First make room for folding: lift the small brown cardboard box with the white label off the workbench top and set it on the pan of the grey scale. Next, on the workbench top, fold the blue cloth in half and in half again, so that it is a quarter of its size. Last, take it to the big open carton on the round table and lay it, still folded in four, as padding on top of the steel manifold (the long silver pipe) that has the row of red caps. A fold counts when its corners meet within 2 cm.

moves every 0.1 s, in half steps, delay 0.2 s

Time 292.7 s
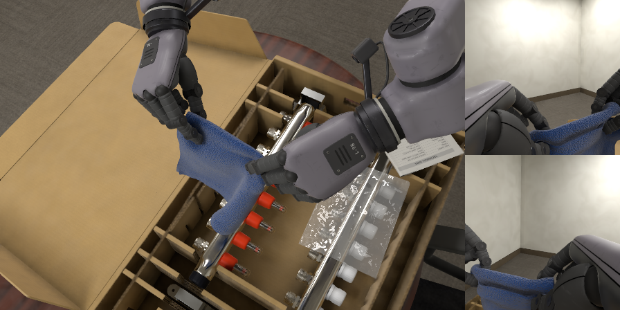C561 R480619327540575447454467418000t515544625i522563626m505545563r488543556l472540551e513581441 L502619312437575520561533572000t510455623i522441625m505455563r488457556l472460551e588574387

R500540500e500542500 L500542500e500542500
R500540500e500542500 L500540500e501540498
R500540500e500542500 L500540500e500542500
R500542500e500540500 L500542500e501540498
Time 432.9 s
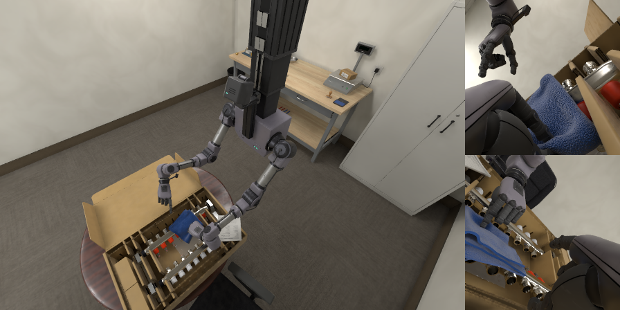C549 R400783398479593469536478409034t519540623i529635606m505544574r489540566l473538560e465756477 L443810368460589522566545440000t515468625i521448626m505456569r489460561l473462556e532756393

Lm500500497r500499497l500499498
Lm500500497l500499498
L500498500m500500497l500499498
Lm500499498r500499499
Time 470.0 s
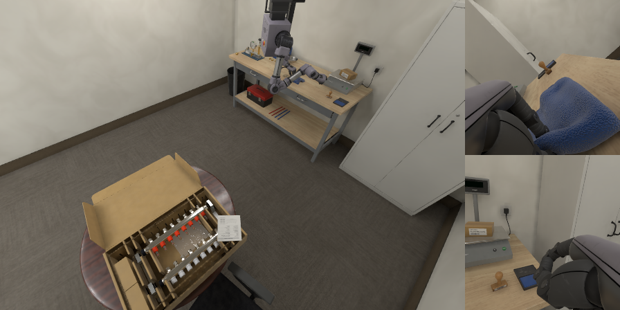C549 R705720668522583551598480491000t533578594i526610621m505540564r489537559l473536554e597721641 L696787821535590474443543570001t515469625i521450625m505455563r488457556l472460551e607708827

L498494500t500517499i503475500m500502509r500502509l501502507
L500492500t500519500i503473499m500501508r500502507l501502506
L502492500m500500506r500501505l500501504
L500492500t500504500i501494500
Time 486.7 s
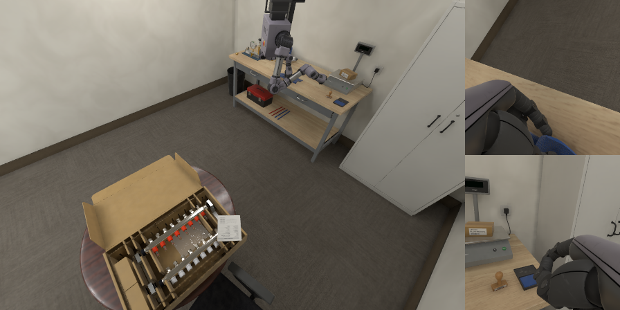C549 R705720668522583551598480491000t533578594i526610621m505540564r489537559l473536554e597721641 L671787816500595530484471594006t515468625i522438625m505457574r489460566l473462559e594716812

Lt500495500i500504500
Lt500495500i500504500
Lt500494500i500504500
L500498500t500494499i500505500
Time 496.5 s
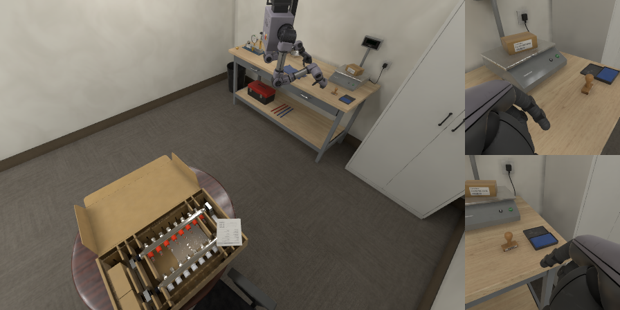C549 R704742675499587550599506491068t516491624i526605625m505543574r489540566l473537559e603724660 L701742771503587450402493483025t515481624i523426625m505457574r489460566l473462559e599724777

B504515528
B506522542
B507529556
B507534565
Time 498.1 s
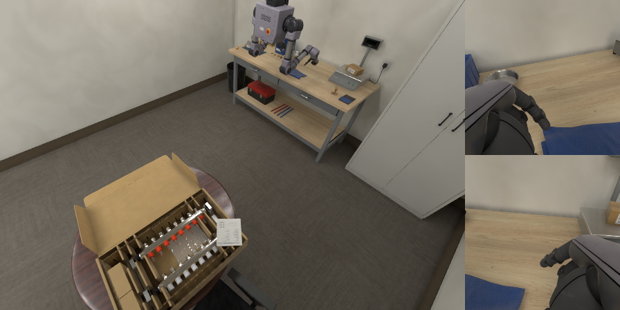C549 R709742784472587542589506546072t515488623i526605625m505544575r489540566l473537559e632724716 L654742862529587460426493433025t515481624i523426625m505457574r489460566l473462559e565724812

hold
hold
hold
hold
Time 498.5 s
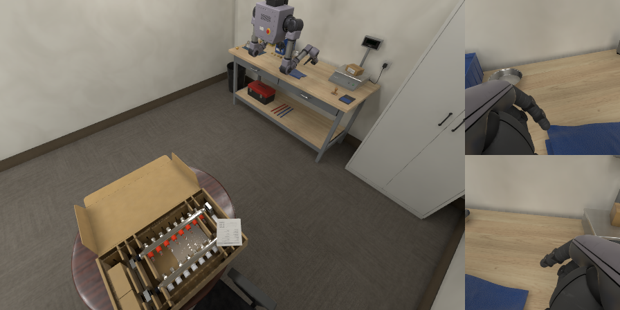C549 R709742785472587541588506547072t515488623i526605625m505544575r489540566l473537559e632724717 L653742863529587460427493432025t515481624i523426625m505457574r489460566l473462559e565724812

R512524524500502504500t500502501i500498501 L526524514498502500500t500498500i500501500
R527548546498504506500t500505501i500495501 L552548529496504502500t500499500
R535560562498504506500t500508501i499492501 L568560541496504502500t500495499i500505499m500500499r500500499l500500499
R533560560498506506500t500510501i499490500 L568560539496504500500t500499500i500500501m500499500r500500501l500501500
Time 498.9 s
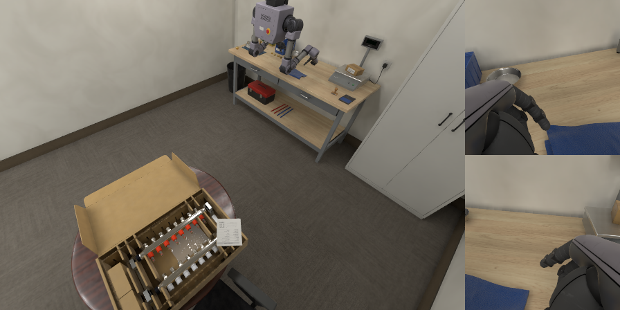C549 R710746787471586542588508546070t515489623i526604625m505544575r489540566l473537559e633724719 L656746864529586459426492433024t515480624i523427625m505457574r489460566l473462559e566724813

R531562556498506508500t500512501i499490500 L566562535496504500500i500499500m500500501r500500501l500500501
R533562558498506508500i499490500 L566560537496504502500t500496500i500504500m500500499r500500499l500500499
R533560558498506506500t500504499i499490500 L566558537496504502500t500500501i500502500m500501500r500500499l500499500
R531562558498506506500t500501498i499489500 L564562537498504500500t500497500i500503500
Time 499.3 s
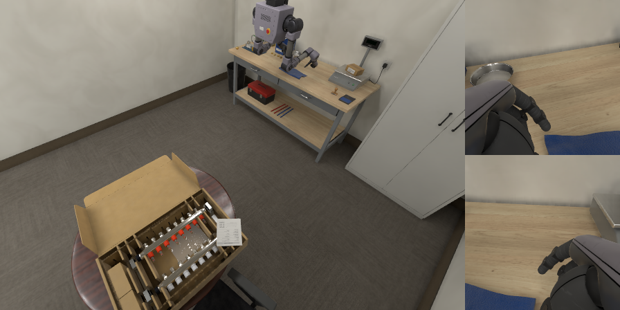C549 R717758799467585542589513543050t515502627i525591626m505544575r489540566l473537559e638724732 L670758872526585455424489436022t515479624i523428625m505456574r489460566l473463560e578724822

R529566552498506506500t500504499i499489500 L560568535498504500500t499501500i500499500m500500501r500500501l500500501
R524572542500504504500t500508500i499489500 L552574531498502500500t500501500i500499500
R514580526t500510500i500495500 L534582520
R506580510500502500500t500510500i500495500 L514586510500500500500
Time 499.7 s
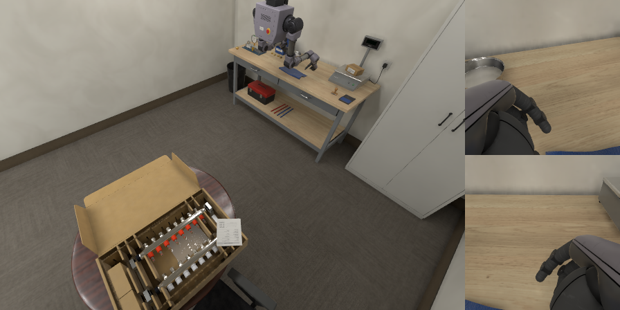C549 R724771811465584542590518539039t515506624i523578626m505544575r489540566l473537559e646722742 L683771879524584451422487439018t515477624i522430625m505457574r489460566l473462560e592720831

R500554500t500509500 L502558502
Rt500504500i500499500 L500522502
Ri500494499m500500499 L500504500
Ri500499500
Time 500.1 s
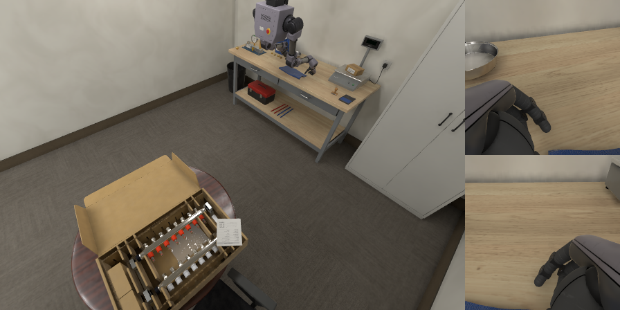C549 R725784813464583542590519539025t515518625i523571626m505544575r489540566l473537559e651721745 L686784881524583450422486440020t515478625i523430625m505457575r489460566l473462560e600716837

Rt500503500
Ri500499500
Rt500508499i500494499m500500498r500500499l500500499
Rt499502500i500501500m500500501r500500501l500501500 L502500500
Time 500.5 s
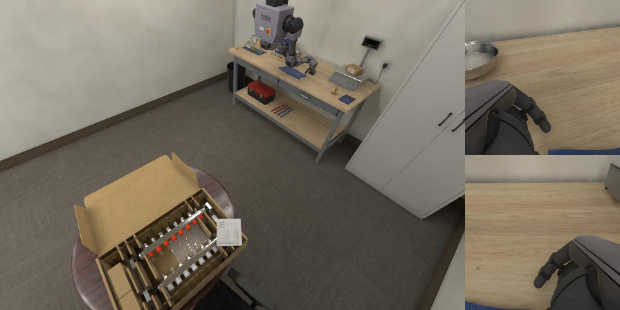C549 R725784813465583542590519539022t516519625i523570626m505544574r489540566l473537559e651721745 L686785881524584451422486439020t515478625i523430625m505457575r489460566l473462560e600716837

Rm500500501
Rr500500501l500500501
Rt500499500
hold
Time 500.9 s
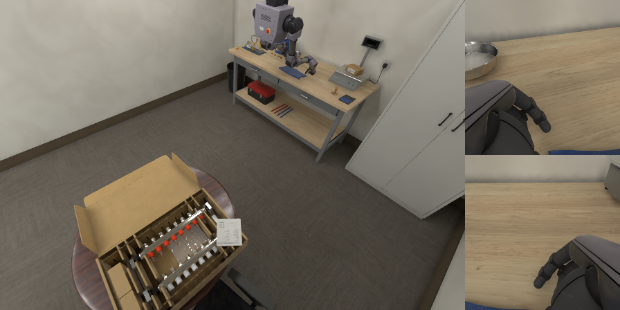C549 R725784813465583542590518539019t515523625i523570626m505544574r489540566l473538559e650721745 L686785881524584451422487439020t515478625i523430625m505457575r489460566l473462560e600716837

R500506496500496500500 L504504492
R500516492500486500500 L510514480
R500522488500484500500 L512520478500500502500
R502522492500490500500 L508522486
R500520498 L504516498
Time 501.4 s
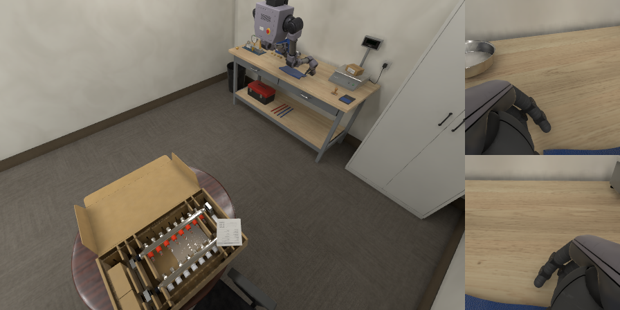C549 R725786812462583540588519544020t515522624i523570626m505544574r489540566l473538560e652720744 L687786878524584451422486439020t515478625i523430625m505457575r489460566l473462560e601716836

R498514502 L500514500
R500508500 L500508502
hold
hold
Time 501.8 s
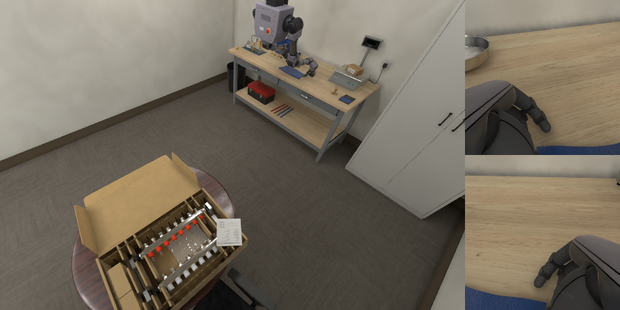C549 R725789811461583539587518546020t515522624i522570625m505544574r489540566l473538560e654720744 L688790878523584451422486439020t515478625i523430625m505457575r489460566l473462560e603715836

Rt500501500
Ri500503501
R496506498496500502500t500504500i500498501 L496504498t500496500i500502501
R492508496494500506500t500506500i500496500 L492506496498500504500t500494500i500504500
R488508494492498508500i500495500 L490506494i500505500
R486510492492498510500t500505500i500494500 L488508492496500506500t499495500i499507500
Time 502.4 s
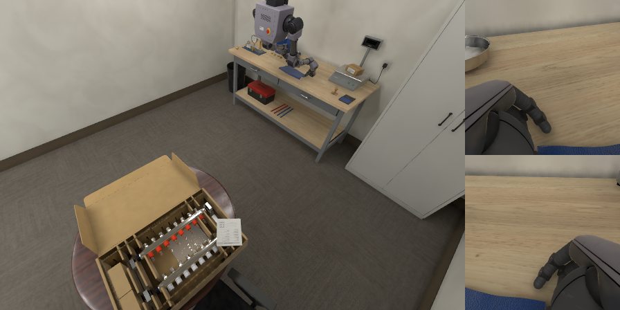C549 R725789812461584539587519546018t515523625i522568626m505544574r489540566l473538560e655720744 L689790878524584451422486439018t515477625i522431626m505457575r489460566l473462560e603715836

R486510492492500510500t500505500i500495500 L488506490496500506500t500495500
R486508492492500510500t500505500i500495500 L490506490496500508500t500495500i500506500
R484508492492500508500t500505500i500494500 L488506490496500508500t500495500i499507500
R486508494492500508500t500505500 L490506492496500508500t500495500i500507500
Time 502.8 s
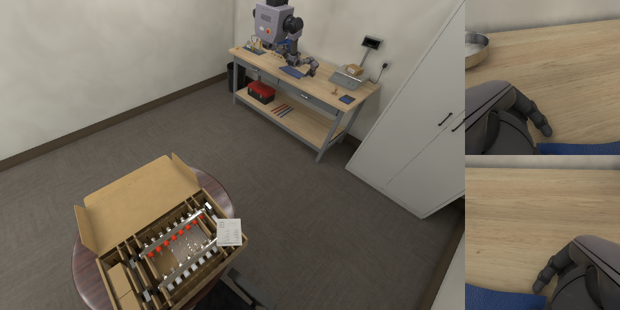C549 R724789811456583535585525545008t515529625i522562626m505544574r489540566l473538560e656719745 L688790877521584449422483439008t515470625i522437626m505457575r489460566l473462560e603716836

R488506494494500508500t499505500i499496500 L490506492496500506500t499495500i499507500
R488506494494500510500t499506500i499495500 L490506492496500506500t499495499i499508499
R488506494494500510500t500506500i500494500 L488504492496500506500t500494500i500507499
R488506494492500510500t500508499i499493499 L490502492496500506500i499507499
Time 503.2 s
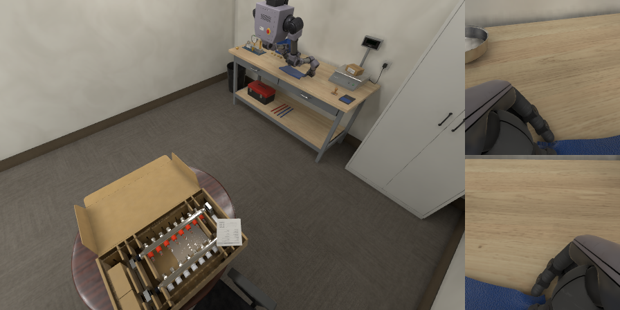C549 R722789810452582532584531544002t515534625i521557626m505544574r489540566l473538560e656719746 L686790876518583448423479439000t515464625i521445626m505457575r489460566l473462560e603716835

Rt501506498 Lt500495500i499506498
Rt501510497i499491497m500500499r500500499l500500499 Lt500492499i499507498
Rt501514496i499487495m500500497r500500497l500500497 L498502498500500502500t500493498i499505498
Rt502515495i499486494 Lt501488497i499509497m500500498r500500499l500500499
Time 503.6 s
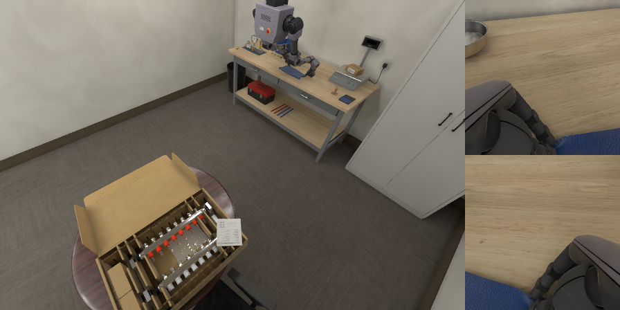C549 R721789810448580530582537543000t515537625i521553626m505544574r489540566l473538560e658718747 L685790875516583446424475440000t515463626i521449626m505457575r489460566l473462560e603716835

Rm500500497r500500497 Lt501485495i499514495m500500497r500500497l500500497
Rm500500497r500500497l500500498 Lt502484495i499516494m500500497
Rm500500497r500500497l500500498 Lm500500497r500500497
Rm500500497r500500497l500500498 Lm500500497r500500497l500500498
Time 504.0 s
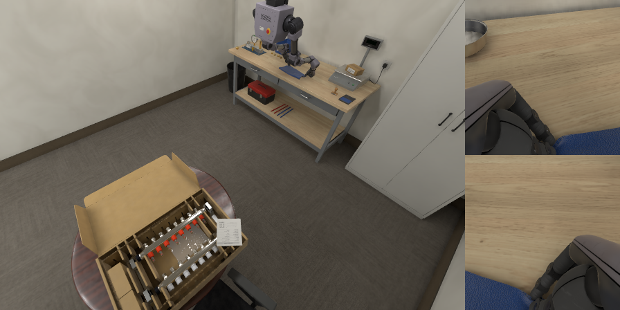C549 R721789810448580530582537543000t515538625i521553626m505544571r489540563l473538557e658718747 L685790875515583446424475440000t515461626i521449626m505456572r489460564l473462558e603716835

Rm500500497r500500497l500500498 Lm500500497l500500498
Rm500500497l500501498 Lm500500497r500500497l500500498
Rm500500497r500501497l500501498 Lm500500497r500500497l500500498
R496498496m500500497l500501498 L496498498m500500497l500499498
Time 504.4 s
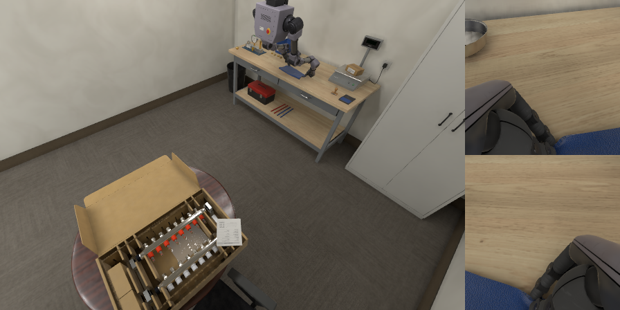C549 R721789810448580530582537543000t515538625i521553626m505544567r489540559l473538554e658718747 L685790875515583446424474440000t515461626i521449626m505456569r489460561l473462555e603716835

R492492494l500501498 L494492496m500500497r500499497l500499498
R488482494m500501498r500501499 L490480494m500500497l500499498
R488470494t501511497i499490496r500502499l500501499 L488468492m500499498l500499498
R488456492t501508498i500493498m500500501r500501500l500501500 L486456492r500499499
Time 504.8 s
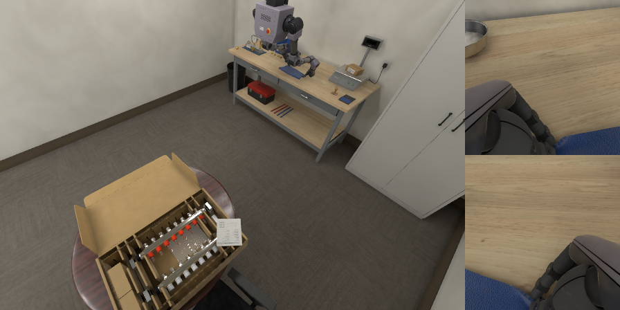C549 R720788809448580529582537543000t515538625i521553626m505544563r488541557l472539552e657719746 L684789875515583446424474440000t515461626i521449626m505456565r488459557l473461553e602716834

R482446488i499492498m500500502r500500502l500500501 L482446490m500499499r500498499l500499499
R484454490t501509497i499490497 L484456490
R490476496t501512497i499489496r500500501 L492478494
R498494500t502514496i499488496m500500499r500501499 L500494498
